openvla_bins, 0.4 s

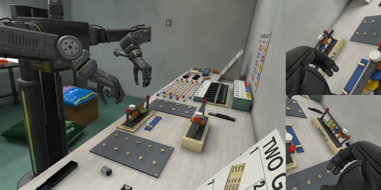R -104 20 613, 7 92 39, 99 -9 5, 26, tips 12 20 105, 20 59 105, 5 58 105, -8 33 55, -18 33 50. L -8 -50 819, 0 97 26, -66 -19 73, 40, tips 13 -13 104, 20 -66 106, 6 -66 106, -8 -33 55, -18 -33 50. Base. Camera 377, 6 -94 -33

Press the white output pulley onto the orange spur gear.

122 122 128 123 132 119 82 128 128 128 128 128 128 128 128 128 128 128 128 128 128 128 144 110 169 118 138 123 127 128 128 128 128 128 128 128 128 128 128 128 128 128 128 128 128 128 128
